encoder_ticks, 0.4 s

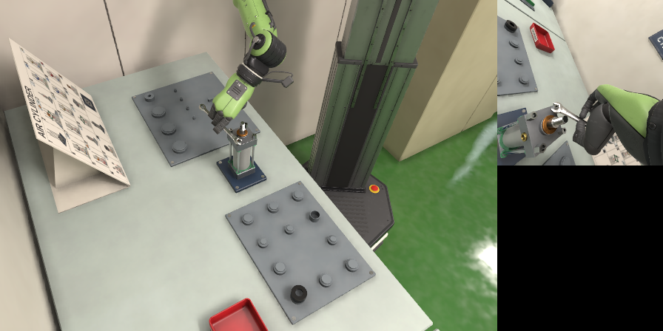R joints -25 52 112 -67 52, 359 -478 174, -9 -36 -93, 90 -44 8, 0, tips 18 38 105, 19 60 107, 6 44 65, -10 42 57. Torso joints 940. Base. Camera 1066 -390 881, -64 -1 -77, -6 100 3
1760,2643,3327,1290,2639,0,18,38,105,19,60,107,6,44,65,-10,42,57,940,0,0,2048

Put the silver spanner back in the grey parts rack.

1766,2641,3323,1290,2635,0,18,39,105,19,57,106,6,44,65,-10,42,58,940,0,0,2048
